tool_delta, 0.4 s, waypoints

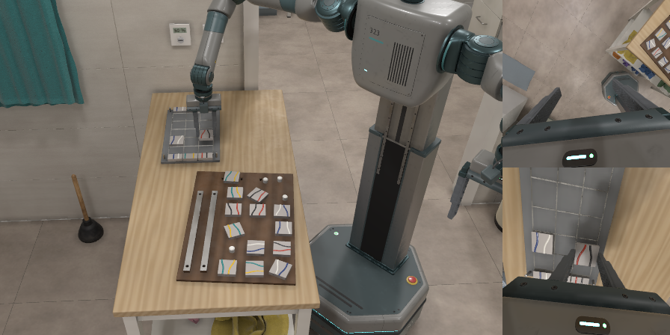R -181 1201 1621, 0 100 0, 100 0 7, 54. L 482 785 724, 0 100 0, -73 0 68, 128. Base. Camera 1262, 0 65 76, 100 0 0

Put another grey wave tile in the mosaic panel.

R503499508500501502492 L501500500500500500500 B500500500
